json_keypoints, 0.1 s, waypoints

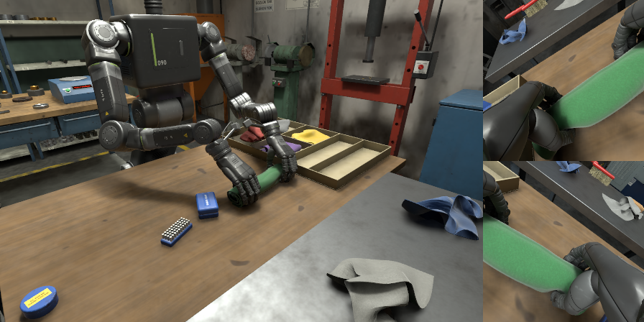R 534 -81 820, -1 16 -99, 100 7 0, 44, tips 15 19 124, 21 77 125, 4 79 125, -13 80 122, -27 82 109. L 527 79 817, -1 -16 -99, -100 7 0, 40, tips 15 -24 124, 21 -77 125, 4 -82 125, -13 -79 122, -27 -81 109. Base. Camera 1051 -616 1272, -64 64 -42, 71 70 -2
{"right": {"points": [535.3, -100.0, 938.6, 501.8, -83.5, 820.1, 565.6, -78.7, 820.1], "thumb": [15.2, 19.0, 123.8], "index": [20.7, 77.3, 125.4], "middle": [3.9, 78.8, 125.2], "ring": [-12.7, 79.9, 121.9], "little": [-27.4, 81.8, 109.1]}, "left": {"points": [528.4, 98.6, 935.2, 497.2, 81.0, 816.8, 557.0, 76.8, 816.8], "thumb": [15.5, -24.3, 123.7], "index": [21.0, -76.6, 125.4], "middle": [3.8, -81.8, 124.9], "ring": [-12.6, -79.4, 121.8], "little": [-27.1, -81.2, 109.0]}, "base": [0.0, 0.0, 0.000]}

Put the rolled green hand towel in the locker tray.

{"right": {"points": [535.0, -99.9, 937.6, 496.4, -83.5, 819.1, 571.2, -78.1, 819.2], "thumb": [15.2, 12.0, 123.8], "index": [20.6, 80.9, 125.5], "middle": [3.9, 81.6, 125.5], "ring": [-12.6, 80.7, 121.9], "little": [-27.3, 82.3, 109.0]}, "left": {"points": [528.6, 98.4, 935.4, 503.9, 80.4, 817.0, 550.4, 77.2, 817.0], "thumb": [16.0, -29.7, 123.3], "index": [21.0, -69.6, 124.4], "middle": [3.8, -75.8, 123.9], "ring": [-12.6, -70.8, 121.8], "little": [-27.1, -73.7, 109.0]}, "base": [-0.4, -0.5, 0.001]}
